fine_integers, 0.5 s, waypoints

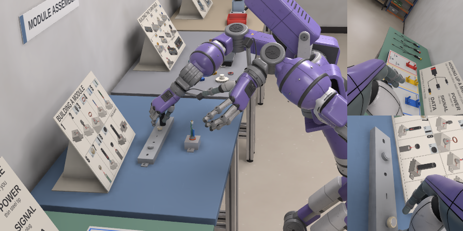R 631 -72 59, 32 -30 -90, 69 72 0, 19, tips 15 23 125, 15 70 126, 6 44 74, -10 40 66. L 378 482 372, 90 2 -43, 14 -95 26, 96, tips 15 12 123, 21 -106 124, 4 -106 125, -13 -107 122. Base. Camera 203 1880 988, 17 -89 -41, -99 -17 -5
63087,-7181,5922,10114,25165,-2316,1865,1521,2324,12464,1544,7025,12589,634,4352,7422,-1028,3998,6612,37763,48206,37172,25070,3996,15865,9600,1503,1196,12309,2112,-10564,12424,394,-10617,12530,-1257,-10691,12154,0,0,0

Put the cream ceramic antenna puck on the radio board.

63062,-7142,4005,10110,25188,-2307,1874,1534,2304,12466,1534,7039,12587,609,4354,7347,-1028,3999,6620,37765,48207,37165,25071,3996,15865,9600,1502,1196,12309,2112,-10563,12425,394,-10617,12530,-1257,-10692,12153,1,-1,0
